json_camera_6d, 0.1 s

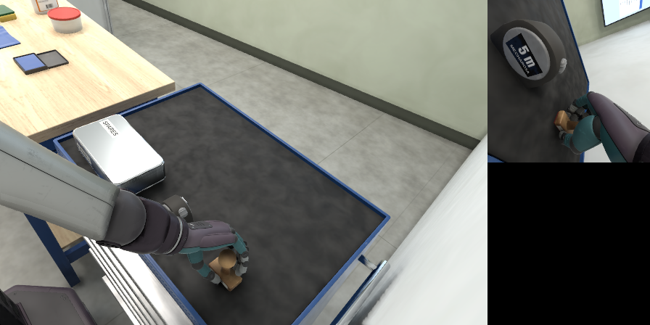R -36 196 588, 31 86 40, 72 -49 50, 25, tips 15 27 124, 21 67 126, 4 68 125, -12 61 122, -28 63 109. Camera 573, 10 -70 -71
{"arm": {"position": [-0.036, 0.196, 0.588], "rotation": [-0.625, -0.127, 0.771, 0.716, -0.487, 0.500], "gripper": 0.025, "thumb": [0.015, 0.027, 0.124], "index": [0.021, 0.067, 0.126], "middle": [0.004, 0.068, 0.125], "ring": [-0.012, 0.061, 0.122], "little": [-0.028, 0.063, 0.109]}}

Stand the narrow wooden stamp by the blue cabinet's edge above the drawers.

{"arm": {"position": [-0.036, 0.196, 0.588], "rotation": [-0.625, -0.126, 0.771, 0.716, -0.487, 0.500], "gripper": 0.010, "thumb": [0.015, 0.031, 0.123], "index": [0.021, 0.064, 0.125], "middle": [0.004, 0.066, 0.124], "ring": [-0.012, 0.061, 0.122], "little": [-0.028, 0.063, 0.109]}}
